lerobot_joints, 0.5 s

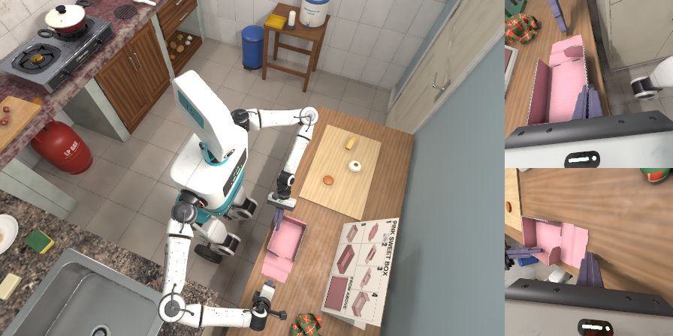R joints 75 70 -93 91 -58 64 7, 438 -285 28, -1 59 -81, 2 -81 -59, 0. L joints 90 35 -121 121 -131 23 16, 367 -35 21, 15 -67 -73, -98 -2 -18, 2. Torso joints 315. Base. Camera 424 -457 1356, -20 44 -87, 91 42 0
{"right_j1.pos": 74.6, "right_j2.pos": 70.3, "right_j3.pos": -92.5, "right_j4.pos": 91.5, "right_j5.pos": -58.1, "right_j6.pos": 64.3, "right_j7.pos": 6.6, "right_grip.pos": 0, "left_j1.pos": 89.6, "left_j2.pos": 34.7, "left_j3.pos": -121.1, "left_j4.pos": 121.3, "left_j5.pos": -131.5, "left_j6.pos": 23.2, "left_j7.pos": 16.4, "left_grip.pos": 2, "t1.pos": 315.2, "forward.pos": 0.0, "left.pos": 0.0, "turn_left.pos": 0.0}

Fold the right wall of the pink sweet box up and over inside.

{"right_j1.pos": 74.4, "right_j2.pos": 70.0, "right_j3.pos": -92.6, "right_j4.pos": 92.2, "right_j5.pos": -58.6, "right_j6.pos": 63.4, "right_j7.pos": 7.4, "right_grip.pos": 0, "left_j1.pos": 86.6, "left_j2.pos": 38.6, "left_j3.pos": -120.3, "left_j4.pos": 121.4, "left_j5.pos": -134.1, "left_j6.pos": 18.3, "left_j7.pos": 15.2, "left_grip.pos": 0, "t1.pos": 314.8, "forward.pos": 0.1, "left.pos": 0.0, "turn_left.pos": 0.0}
